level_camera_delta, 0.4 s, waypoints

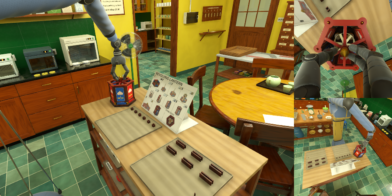R -232 465 1292, 1 100 -1, -100 1 5, 32, tips 0 -28 177, 15 26 178, -15 26 178. Base. Camera 679, -2 45 89, 100 5 0

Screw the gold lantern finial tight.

R498499503499406501499t500500500i500500500m500500500 B500500500
